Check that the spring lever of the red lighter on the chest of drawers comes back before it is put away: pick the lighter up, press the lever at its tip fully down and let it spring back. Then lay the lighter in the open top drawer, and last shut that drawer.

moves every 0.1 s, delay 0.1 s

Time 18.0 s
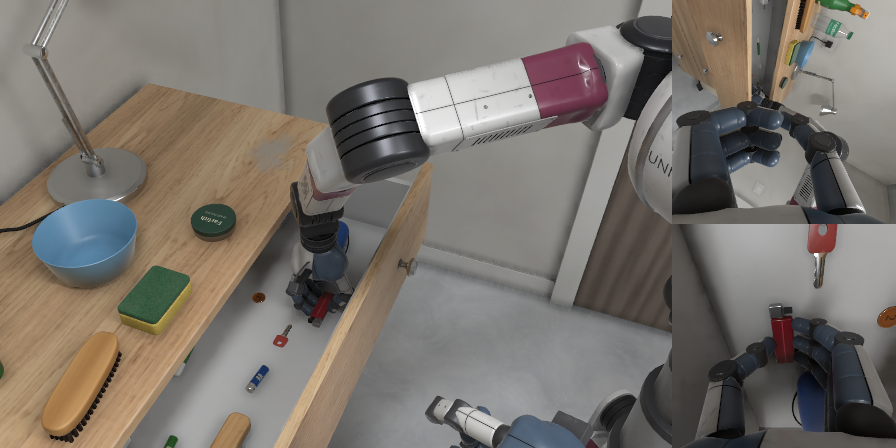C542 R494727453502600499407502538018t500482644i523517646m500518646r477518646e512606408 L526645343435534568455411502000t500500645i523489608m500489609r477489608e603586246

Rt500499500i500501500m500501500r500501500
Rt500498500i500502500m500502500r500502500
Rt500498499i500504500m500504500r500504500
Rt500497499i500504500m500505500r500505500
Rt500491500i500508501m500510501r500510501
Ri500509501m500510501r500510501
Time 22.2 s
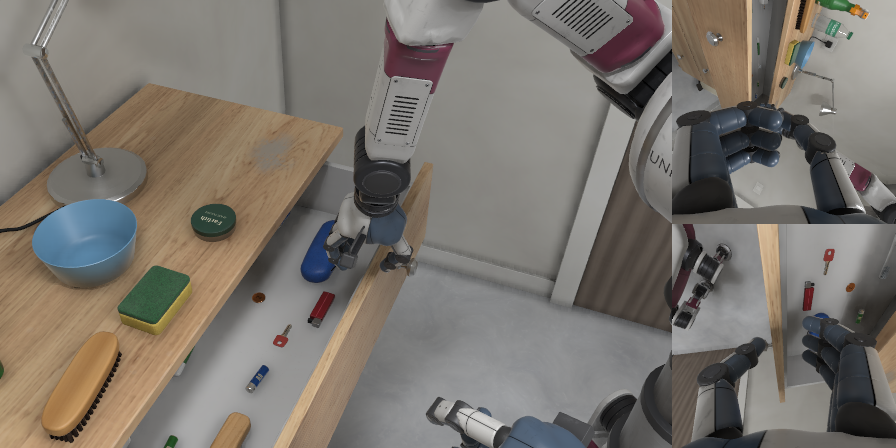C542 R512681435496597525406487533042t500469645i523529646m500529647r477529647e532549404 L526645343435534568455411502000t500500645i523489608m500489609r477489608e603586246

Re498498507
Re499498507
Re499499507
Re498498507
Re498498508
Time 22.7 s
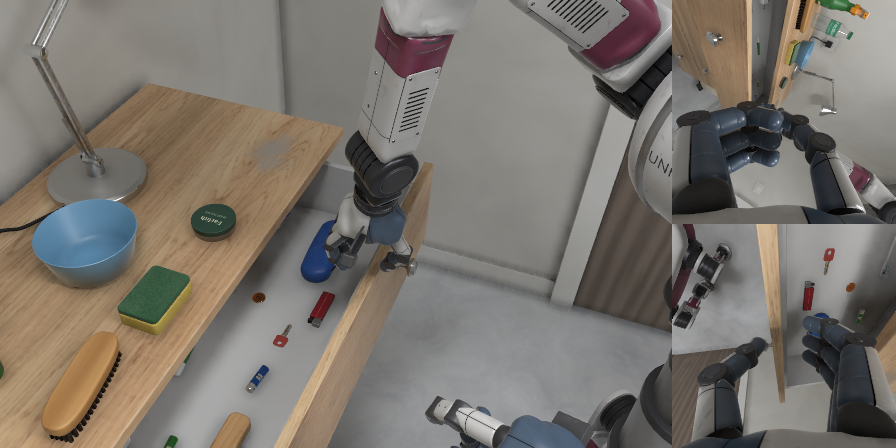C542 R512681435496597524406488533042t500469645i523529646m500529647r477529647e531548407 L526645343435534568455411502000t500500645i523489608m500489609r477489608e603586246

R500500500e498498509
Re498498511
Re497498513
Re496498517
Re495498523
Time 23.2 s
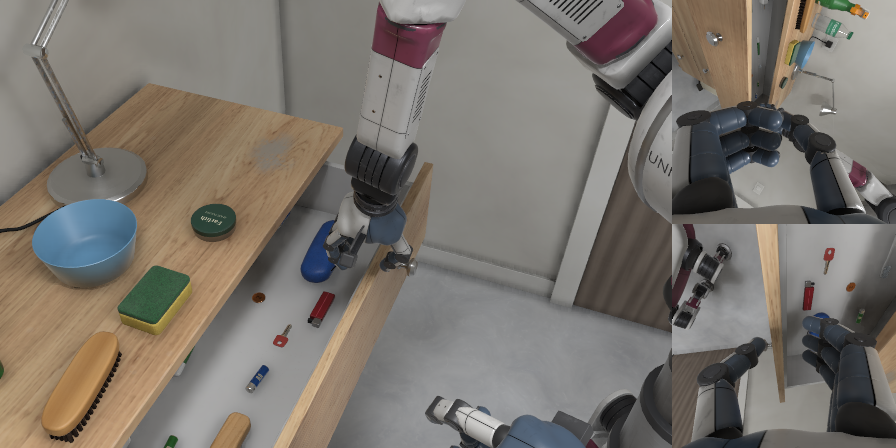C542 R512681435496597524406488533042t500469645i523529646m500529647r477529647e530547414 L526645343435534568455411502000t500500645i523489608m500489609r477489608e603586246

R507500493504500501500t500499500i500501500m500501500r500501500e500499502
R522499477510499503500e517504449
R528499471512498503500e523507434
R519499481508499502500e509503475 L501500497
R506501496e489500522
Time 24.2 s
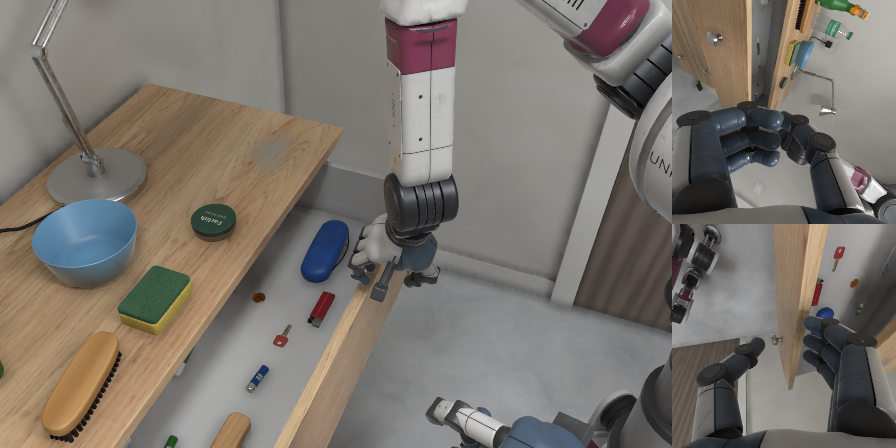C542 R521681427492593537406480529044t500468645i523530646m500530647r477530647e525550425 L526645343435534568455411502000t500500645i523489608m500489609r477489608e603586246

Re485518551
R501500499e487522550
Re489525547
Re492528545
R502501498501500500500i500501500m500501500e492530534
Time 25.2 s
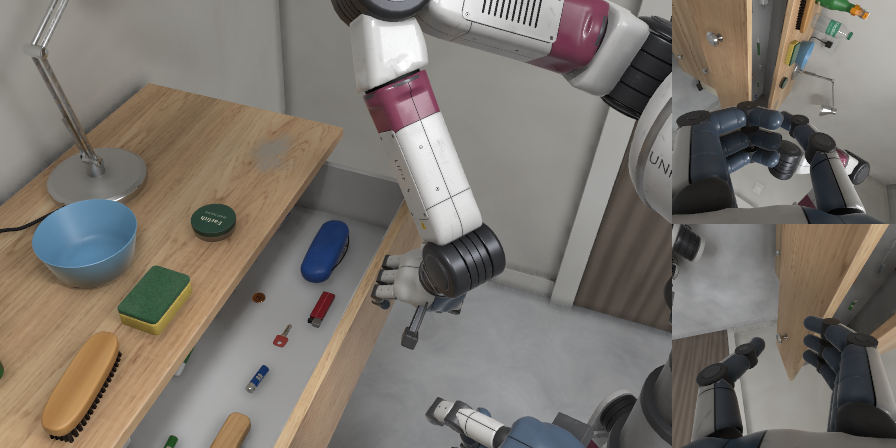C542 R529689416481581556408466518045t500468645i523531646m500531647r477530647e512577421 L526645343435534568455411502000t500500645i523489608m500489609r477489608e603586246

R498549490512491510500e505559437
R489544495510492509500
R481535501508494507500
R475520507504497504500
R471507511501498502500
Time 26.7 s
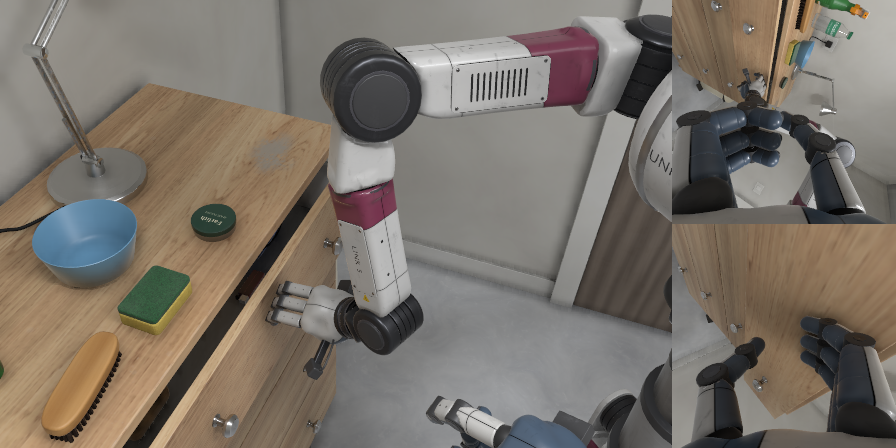C542 R480710432440559554427432494042t500468645i523528646m500528646r477528646e509598418 L526645343435534568455411502000t500500645i523489608m500489609r477489608e603586246

R475498510499500502500m500511502r500511502
R477498509i500510502
R478498509m500510502r500510502
R479498508i500510501r500510501e498500512
R485498506r500510501e499498508
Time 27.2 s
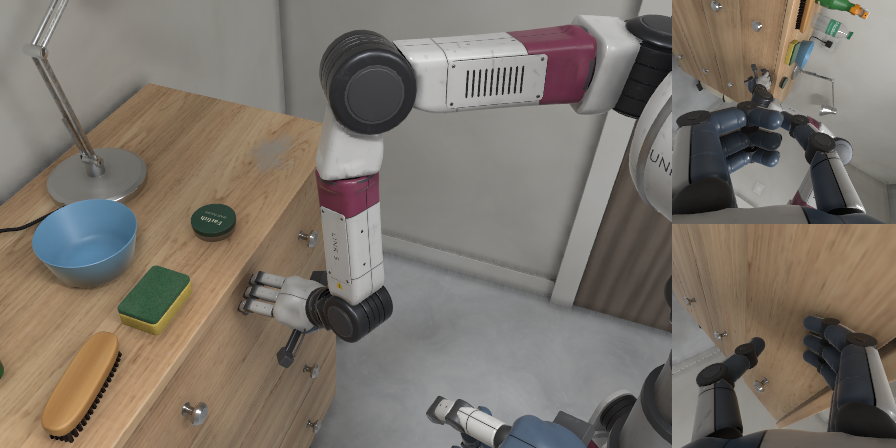C542 R471710436439558554428431495044t500468645i523530647m500530646r477530646e509598422 L526645343435534568455411502000t500500645i523489608m500489609r477489608e603586246

Re499499506
hold
Ri500511502m500511502
Rr500511502 L498500501
Rm500512502r500512502
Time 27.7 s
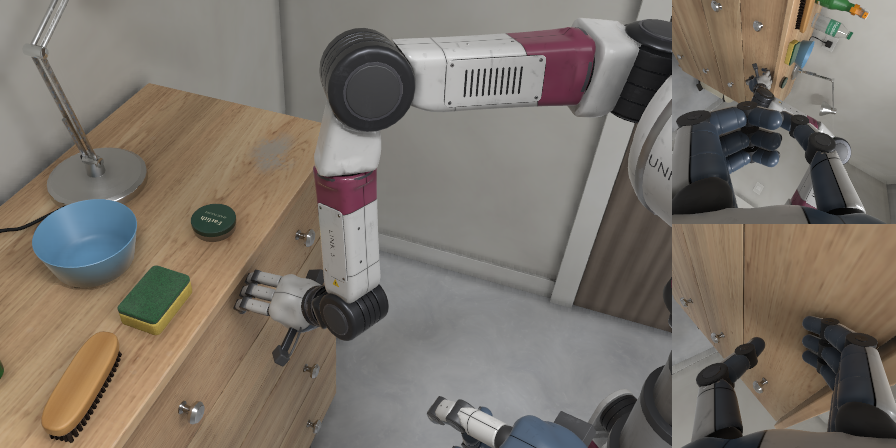C542 R471709436439558554429430494043t500468645i523530646m500529646r477529646e509598423 L527645343435534568455411502000t500500645i523489608m500489609r477489608e604586246

Ri500511502
Rr500512502
Ri500512501
Rm500512501r500512502
Rr500513502
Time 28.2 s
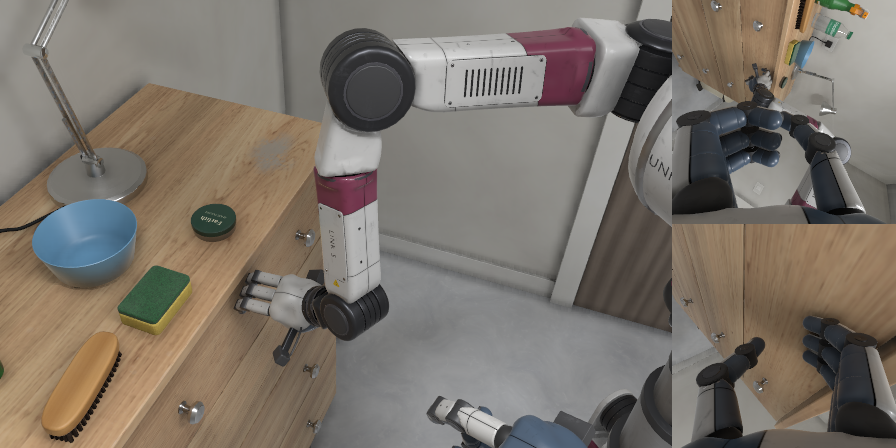C542 R471709436439558554429430494044t500468645i523530646m500530647r477530646e509598422 L526645343435534568455411502000t500500645i523489608m500489609r477489608e603586246

R493498503
R501498500m500513501
R511497495
R525494490m500509501
R536491486i500497500m500498500r500499499
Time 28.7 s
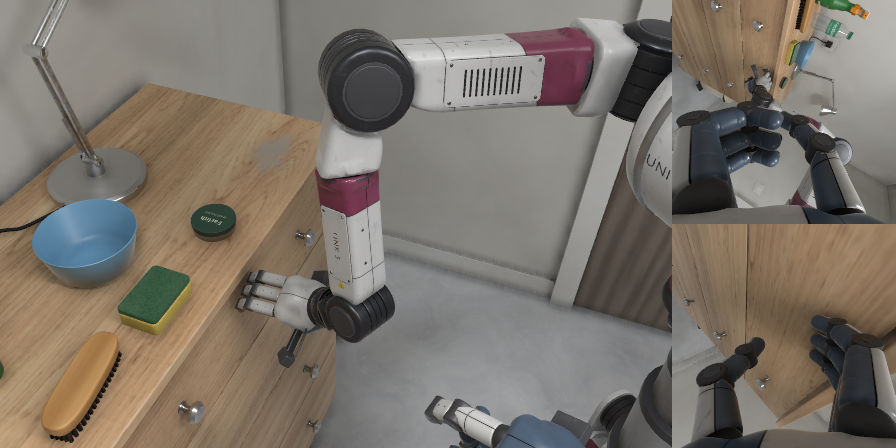C542 R476708434439558554429430495055t500468645i523541648m500541648r477541648e509597421 L526645343435534568455411502000t500500645i523489608m500489609r477489608e603587246

R537488485i500492499m500491499r500491498
R532489487i500491499m500490499r500490498
R524491490r500493499
R518493493i500497500
R510496497
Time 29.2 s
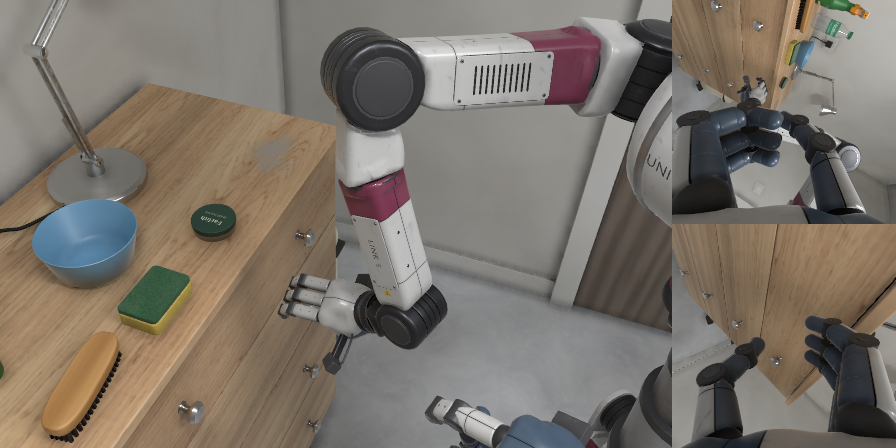C542 R491703428439558554429430495046t500468645i523532647m500532647r477531646e510593415 L526645343435534568455411502000t500500645i523489608m500489609r477489608e603587246

hold
hold
hold
hold
hold
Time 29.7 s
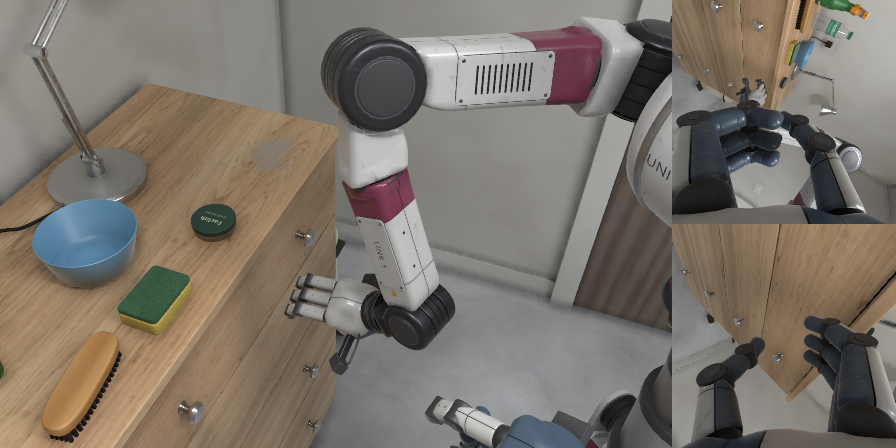C542 R492703427439558554429430495045t500468645i523531647m500531647r477531646e510593415 L526645343435534568455411502000t500500645i523489608m500489609r477489608e603587246

hold
hold
hold
hold
hold
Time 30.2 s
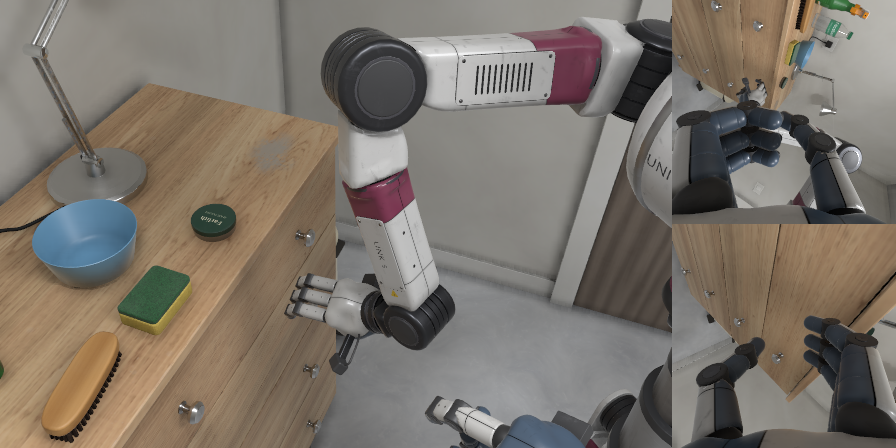C542 R492703427439558554429430495045t500468645i523531647m500531647r477531646e510593415 L526645343435534568455411502000t500500645i523489608m500489609r477489608e603587246

done
